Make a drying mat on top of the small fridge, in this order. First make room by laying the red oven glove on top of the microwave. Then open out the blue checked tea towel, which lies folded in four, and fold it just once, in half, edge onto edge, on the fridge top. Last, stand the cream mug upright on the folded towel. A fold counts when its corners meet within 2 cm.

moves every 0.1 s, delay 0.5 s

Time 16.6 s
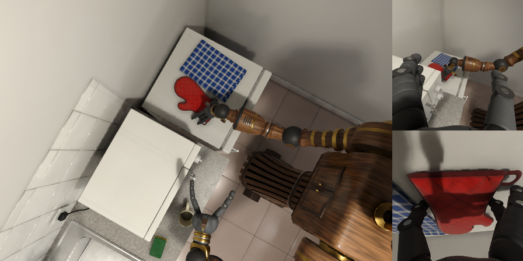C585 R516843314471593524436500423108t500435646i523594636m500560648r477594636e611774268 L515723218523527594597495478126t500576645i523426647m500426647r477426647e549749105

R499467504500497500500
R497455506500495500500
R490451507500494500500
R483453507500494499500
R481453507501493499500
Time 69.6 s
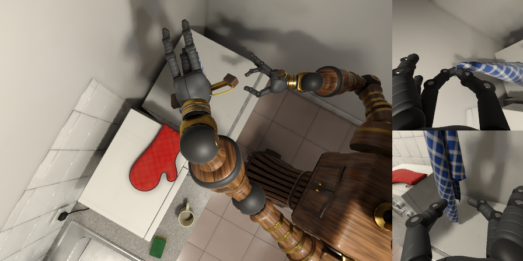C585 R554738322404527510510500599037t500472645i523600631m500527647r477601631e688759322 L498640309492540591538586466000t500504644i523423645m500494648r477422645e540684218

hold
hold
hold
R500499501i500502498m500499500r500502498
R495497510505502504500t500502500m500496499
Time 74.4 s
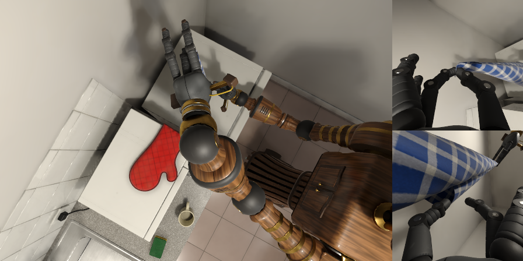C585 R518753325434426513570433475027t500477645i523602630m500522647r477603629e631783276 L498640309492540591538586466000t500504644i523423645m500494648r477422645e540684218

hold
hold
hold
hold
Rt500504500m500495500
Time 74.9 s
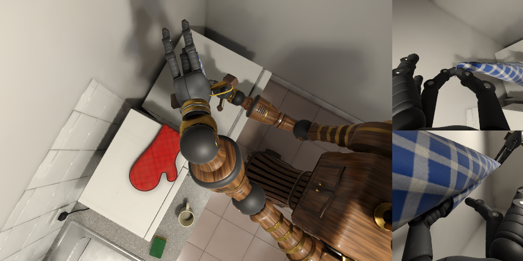C585 R513748325434426513570433476027t500477645i523602630m500522647r477603629e627781276 L498640309492540591538586466000t500504644i523423645m500494648r477422645e540684218

hold
Rm500495500
Rt500504500m500495500
Rt500504500m500495500
Rm500495500
Rt500504500m500495500
Rt500504501m500495500
Rm500495500
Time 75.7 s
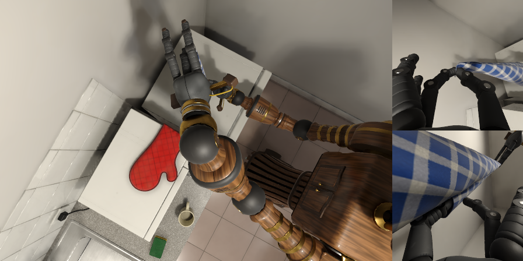C585 R513748325434426513570433476019t500480644i523602630m500517647r477603629e627781277 L498640309492540591538586466000t500504644i523423645m500494648r477422645e540684218

Rt500504500m500495500
Rt500505500m500495500
Rt500506500m500495500
Rm500494500
Rt500506499m500493499
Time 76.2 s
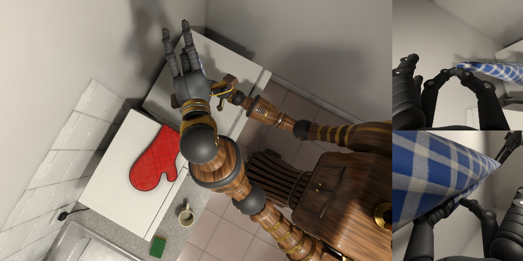C585 R513748325434426513570433476007t500485645i523602630m500510647r477603629e627781277 L498640309492540591538586466000t500504644i523423645m500494648r477422645e540684218

Rt500507499
Rt500509496m500487494r500499501
Rt500521489i500497502m500469481r500494505
Rt500531480i500494505m500456465
Rt500534477i500494505m500453459r500494505
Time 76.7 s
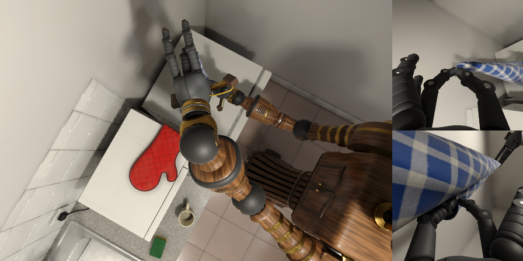C585 R513748325434426513570433476000t500489646i523602630m500506648r477603629e627781277 L498640309492540591538586466000t500504644i523423645m500494648r477422645e540684218

Ri500494505m500454461r500494505
Rt500531479i500494505r500494505
Ri500493505r500493505
Ri500493505r500493504
Rr500494504
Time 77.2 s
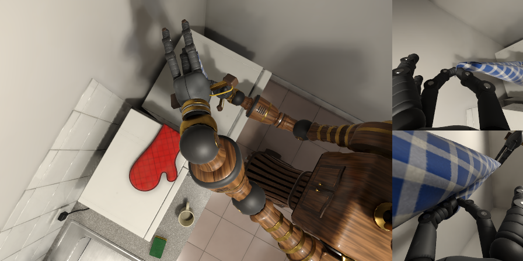C585 R513748325434426513570433476000t500492645i523599632m500504647r477598633e627781277 L498640309492540591538586466000t500504644i523423645m500494648r477422645e540684218

Ri500496503r500493504
Rr500493504
Ri500499500r500495503
Ri500501499r500496502
Rr500497501
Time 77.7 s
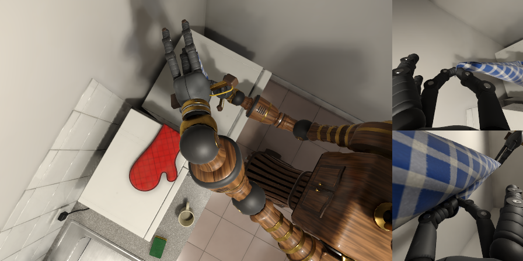C585 R513748325434426513570433476000t500493645i523590639m500504647r477589639e627781277 L498640309492540591538586466000t500504644i523423645m500494648r477422645e540684218

Rr500498501
R501499501499501501500r500498501
R502498504495503502500r500497501 L500500500
R504496508490506503500r500498501 L499502499
R506495513484509504500 L498505498499500500500
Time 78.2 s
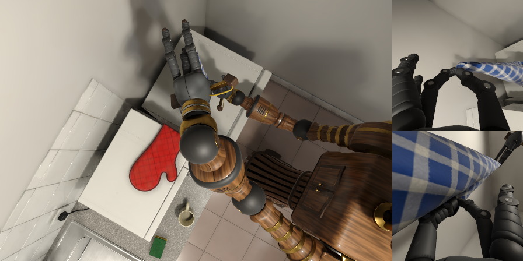C585 R513748325434426513570433476000t500493645i523585643m500504647r477582644e627781277 L498640309492540591538586466000t500504644i523423645m500494648r477422645e540684218

R507493518479509505500 L497507498499499500500
R508490522477508504500r500499500 L496509498500498499500
R509490525478505501500 L496512498
R510489527481501499500 L495513499499499499500
R510487529486497497500 L494513499499498499500
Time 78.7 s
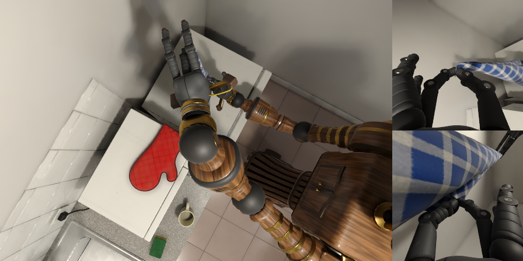C585 R515747328438426526571433478000t500493645i523584643m500504647r477578645e627781274 L498641309492540591538586465000t500504644i523423645m500494648r477422645e540684218

R510487530491493494500 L494514499499498499500
R511486530496490491500 L494515499499498499500
R511485529500488488500 L494516499499498499500
R509485527501489487500 L494516498499498499500
R507487522501492489500 L495513498
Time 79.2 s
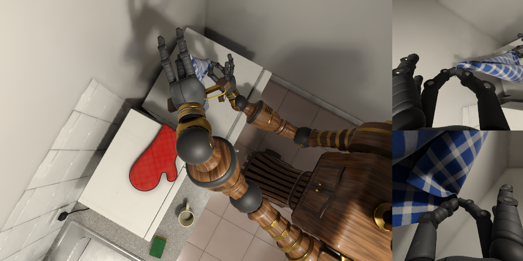C585 R519742342443441557572430499000t500493645i523584643m500504647r477577645e628782268 L495647308490542590540585465000t500504644i523423645m500494648r477422645e539689218

R505489516502494490500 L495510498500499499500
R504490514502494490500 L495510498500498499500
R505487517500494488500 L495511497499498499500
R507484524498495483500 L494514498499498499500
R508481528497495479500 L493517499499498499500
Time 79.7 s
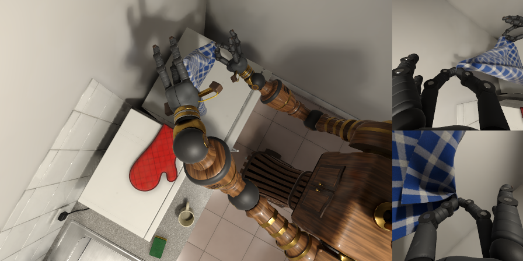C585 R524734358423457547555418514000t500493644i523584643m500504648r477577645e641782288 L491656308488544589543583465000t500504644i523423645m500494648r477422645e538696219

R507479528496494478500m500454460 L493517499499498499500
R505478526495492478500 L493515498499498498500
R504479523494490478500 L494513497
R504480521492487481500 L495512497500499499500
R504480519490485485500 L495510498500498499500
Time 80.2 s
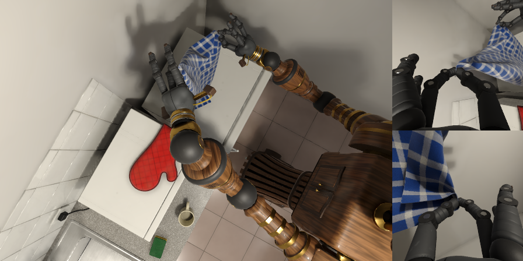C585 R528727370408483536525406521000t500494644i523584643m500504648r477577645e651771313 L487664307485545588546582466000t500504644i523423645m500494648r477422645e538702218

R504482517488484490500 L497507499
R503486515486484494500 L498506499
R502489510488486498500 L498504499499500500500
R501492506491490500500t500529481
R500496503494495500500 L500500499
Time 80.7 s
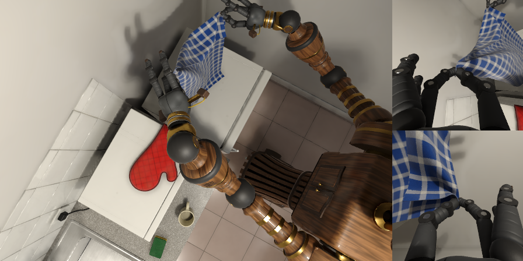C585 R530717382404519518488406533000t500494644i523584643m500505648r477577645e649754331 L484671306484546587549581467000t500504644i523423645m500494648r477422645e538707218

R500498500
R501499499500500500500
hold
hold
hold
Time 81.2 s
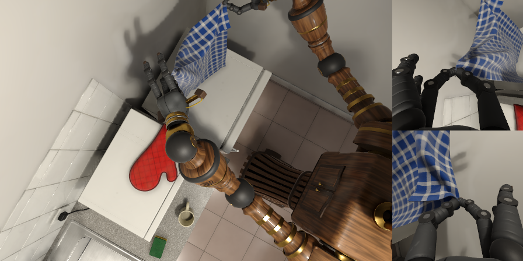C585 R531711388404526489472416546000t500494644i523584643m500505648r477577645e638738338 L483674306483547587549580466000t500504644i523423645m500494648r477422645e538708217

hold
hold
hold
L501499499
hold
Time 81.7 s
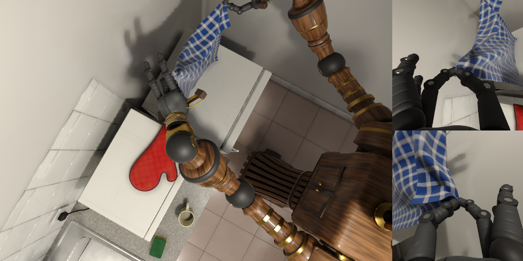C585 R531711388404526489472416547000t500494644i523584643m500505648r477577645e637737338 L483674306483547587549580466000t500504644i523423645m500494648r477422645e538708217

hold
hold
hold
hold
hold
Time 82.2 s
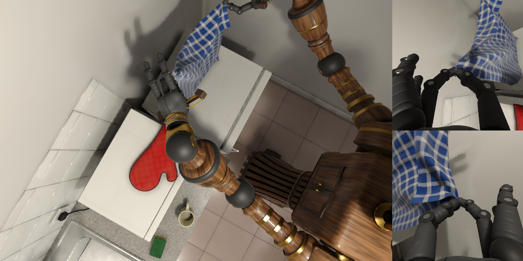C585 R531711388404526489472416547000t500494644i523584643m500505648r477577645e637737338 L483674306483547587549580466000t500504644i523423645m500494648r477422645e538708217

hold
hold
hold
hold
hold
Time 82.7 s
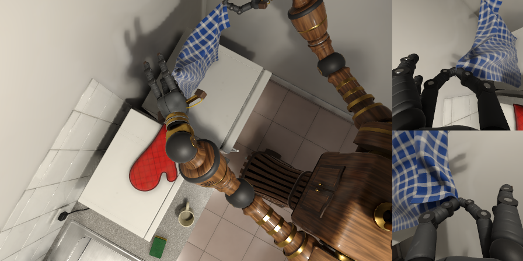C585 R531711388404526489472416547000t500494644i523584643m500505648r477577645e637737338 L483674306483547587549580466000t500504644i523423645m500494648r477422645e538709217

hold
hold
hold
hold
hold
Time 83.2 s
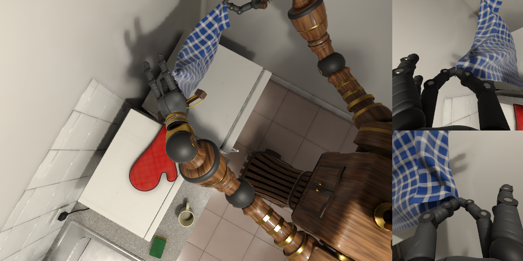C585 R531711388404526489472416547000t500494644i523584643m500505648r477577645e637737338 L483674306483547587549580466000t500504644i523423645m500494648r477422645e538709217

hold
hold
hold
hold
hold
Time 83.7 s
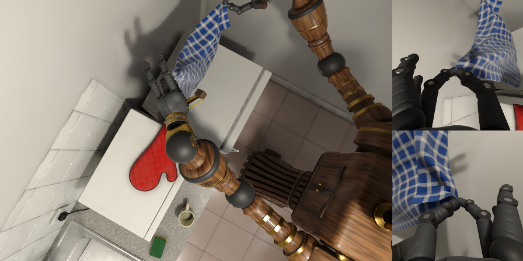C585 R531711388404526489472416547000t500494644i523584643m500505648r477577645e637737338 L483674306483547587549580466000t500504644i523423645m500494648r477422645e538709217

hold
hold
hold
hold
hold
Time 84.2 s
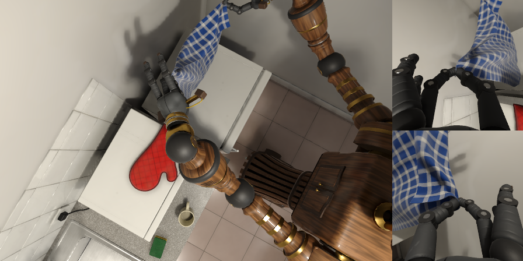C585 R531711388404526489472416547000t500494644i523584643m500505648r477577645e637737338 L483674306483547587549580466000t500504644i523423645m500494648r477422645e538709217

hold
hold
hold
hold
hold
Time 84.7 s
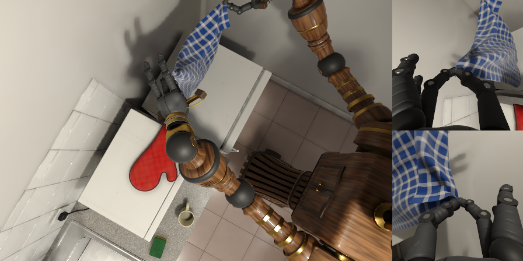C585 R531711388404526489472416547000t500494644i523584643m500505648r477577645e637737338 L483674306483547587549580466000t500504644i523423645m500494648r477422645e538709217

hold
R500501499 L500500499
R500505499e500506500 L500505499e500507500
R500513499e500514500 L501513499e500515500
R500520500e500520500 L500521500e501521500
R500525501e501522500 L500525501e501525500
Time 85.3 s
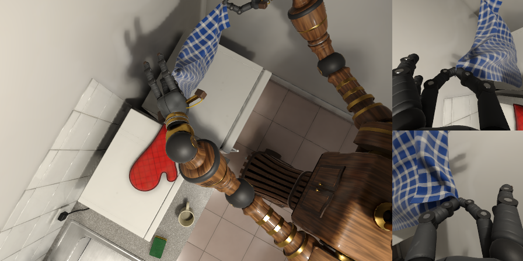C585 R531711388404526489472416547000t500494644i523584643m500505648r477577645e637737338 L483674306483547587549580466000t500504644i523423645m500494648r477422645e538709217

R500524500e501522500 L500524500e501524500
R501521500e501521500 L501520500e500522500
R501519499e500520500 L501519499e500520500
R501518499e500519500 L501518499e500519500
R501517499e499518500 L500517499e500519500
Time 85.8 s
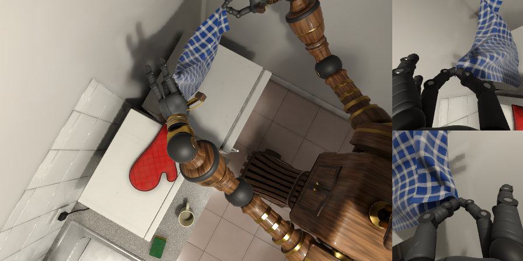C585 R531718387404526489472416547000t500494644i523584643m500505648r477577645e637742338 L483681306483547587549580466000t500504644i523423645m500494648r477422645e538714217

R500516500e499518501 L500517499e500518500
R500512500e498516501 L500513500e499515500
R500506500e498509501
L501500499
hold
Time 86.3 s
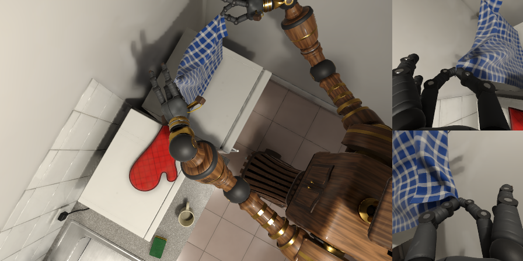C585 R531730387404526489472416547000t500494644i523584643m500505648r477577645e638754338 L483693306483547587549580466000t500504644i523423645m500494648r477422645e538727217

hold
R501500499
hold
hold
hold
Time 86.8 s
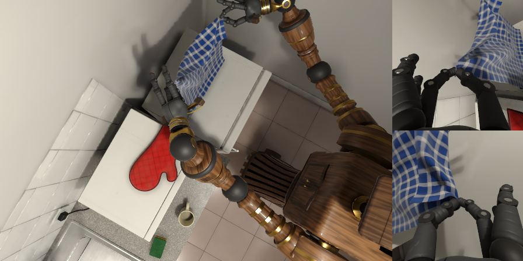C585 R531735388404526489472416547000t500494644i523584643m500505648r477577645e637760338 L483698306483547587549580466000t500504644i523423645m500494648r477422645e538732217

R495503502500502499500 L496505501499496497500
R490508504500504497500 L491512504498491493500
R484513506500506495500 L486519507497488490500
R481518509500508494500 L484525509497486489500
R480524509500509494500 L483531510497485489500
